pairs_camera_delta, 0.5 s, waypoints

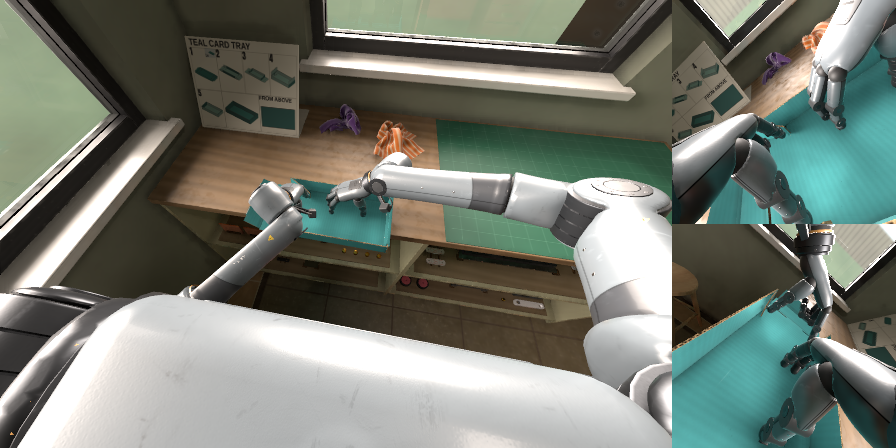R 36 -43 722, -1 49 87, -98 -19 9, 83, tips 17 -4 123, 28 95 125, 6 96 124, -17 97 121. L -116 -45 707, 0 48 88, -9 87 -48, 71, tips 17 13 122, 29 -106 124, 6 -44 75, -13 -41 67. Base. Head 10 60. Camera 1422, 0 -50 -87

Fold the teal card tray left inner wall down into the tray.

R: position x=+2 y=+5 z=+6 rotation rx=-0.6 ry=+0.5 rz=-0.3 grip=-2 thumb thumb_x=+0 thumb_y=+2 thumb_z=+0 index index_x=+0 index_y=+0 index_z=+0 middle middle_x=+0 middle_y=+0 middle_z=+1 ring ring_x=+0 ring_y=+0 ring_z=+0 | L: position x=-12 y=-8 z=+6 rotation rx=-0.2 ry=+0.0 rz=+0.0 grip=+1 thumb thumb_x=+0 thumb_y=+1 thumb_z=+0 index index_x=+0 index_y=-1 index_z=+0 middle middle_x=+0 middle_y=+0 middle_z=+1 ring ring_x=+0 ring_y=+0 ring_z=+0 | base forward=+0 left=+0 turn_left=+0.0 | head pan=-0.1 tilt=-0.1
